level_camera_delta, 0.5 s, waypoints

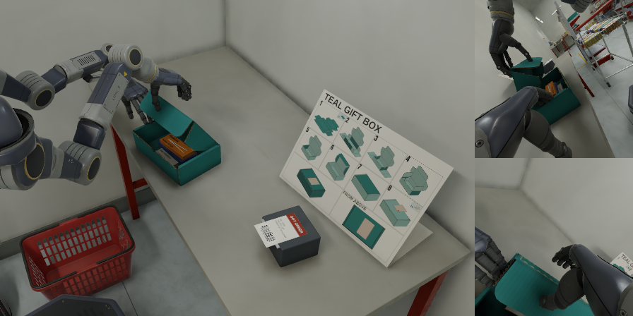R -206 776 1153, 5 100 4, 74 -7 67, 72, tips 15 2 124, 21 89 125, 4 90 125, -12 90 122, -28 90 109. L -334 909 1243, 23 94 -27, -62 35 70, 96, tips 15 12 123, 21 -104 124, 4 -105 125, -13 -107 121, -28 -103 103. Base. Camera 1774, 0 66 75, 100 0 0

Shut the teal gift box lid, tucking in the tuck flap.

R496518494500499499484t500505500i500500501m500500500r500500500l500501500 L498516500503500507491t500500500i500512503m501520503r500500500l500499500 B499500500
